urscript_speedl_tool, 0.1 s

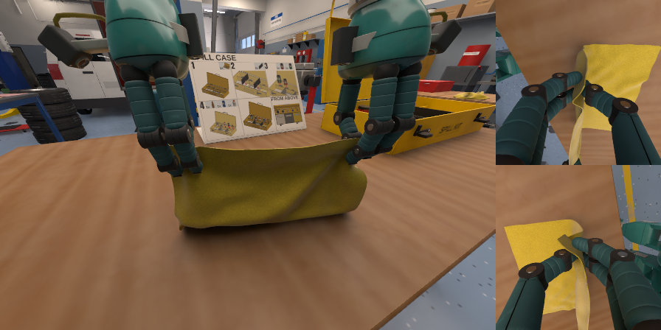R 147 92 199, 10 99 -13, 12 -14 -98, 0, tips 0 -6 146, 12 1 145, -12 4 148. L -73 93 170, 10 99 -13, -12 14 98, 0, tips 0 6 146, 12 -4 147, -12 -4 146. Base. Head -8 30. Camera 1066, 0 50 87, 100 0 0

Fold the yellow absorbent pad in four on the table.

speedl(in_tool([-0.010, -0.072, 0.021, -0.10, 0.06, 0.01]), a=5) # right
rq_move(255) # right
set_thumb([0.000, 0.000, 0.000]) # right
set_index([0.000, 0.000, 0.000]) # right
set_middle([0.000, 0.000, 0.000]) # right
speedl(in_tool([0.005, 0.067, 0.027, 0.09, 0.01, 0.00]), a=5) # left
rq_move(255) # left
set_thumb([0.000, 0.000, 0.000]) # left
set_index([0.000, 0.000, 0.000]) # left
set_middle([0.000, 0.000, 0.000]) # left
set_base([0.000, 0.000, 0.00])
set_head([0.00, 0.00])
